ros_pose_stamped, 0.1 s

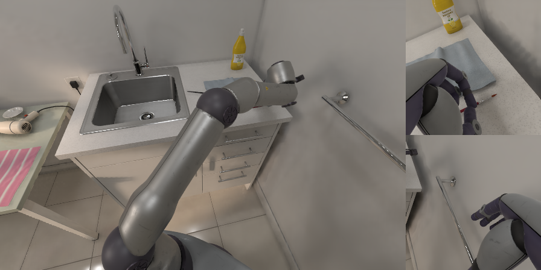R 395 -242 1225, 0 0 -100, 98 -20 0, 106, tips 16 -12 136, 28 115 137, 6 116 138, -18 116 134. L 729 58 950, 14 -22 -97, -75 -66 5, 0, tips 17 -43 112, 23 -54 114, 6 -32 82, -11 -29 72. Head 27 49. Camera 40 35 1442, 59 30 -75, 45 -89 0
right_pose: {position: {x: 0.3955, y: -0.2424, z: 1.2250}, orientation: {x: -0.775, y: -0.632, z: 0.000, w: 0.000}}
right_gripper: {position: 0.1056}
right_thumb: {thumb_x: 0.0164, thumb_y: -0.0121, thumb_z: 0.1357}
right_index: {index_x: 0.0284, index_y: 0.1147, index_z: 0.1373}
right_middle: {middle_x: 0.0055, middle_y: 0.1156, middle_z: 0.1378}
right_ring: {ring_x: -0.0176, ring_y: 0.1158, ring_z: 0.1339}
left_pose: {position: {x: 0.7287, y: 0.0581, z: 0.9500}, orientation: {x: 0.906, y: -0.403, z: 0.109, w: 0.073}}
left_gripper: {position: 0.0000}
left_thumb: {thumb_x: 0.0170, thumb_y: -0.0434, thumb_z: 0.1124}
left_index: {index_x: 0.0234, index_y: -0.0545, index_z: 0.1137}
left_middle: {middle_x: 0.0055, middle_y: -0.0318, middle_z: 0.0818}
left_ring: {ring_x: -0.0110, ring_y: -0.0286, ring_z: 0.0723}
head: {pan: 0.469, tilt: 0.848}

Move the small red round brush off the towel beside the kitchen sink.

left_pose: {position: {x: 0.7282, y: 0.0635, z: 0.9470}, orientation: {x: 0.907, y: -0.399, z: 0.109, w: 0.073}}
left_thumb: {thumb_x: 0.0180, thumb_y: -0.0434, thumb_z: 0.1124}
left_index: {index_x: 0.0234, index_y: -0.0555, index_z: 0.1127}
left_middle: {middle_x: 0.0055, middle_y: -0.0329, middle_z: 0.0858}
left_ring: {ring_x: -0.0110, ring_y: -0.0286, ring_z: 0.0763}
head: {pan: 0.467, tilt: 0.849}
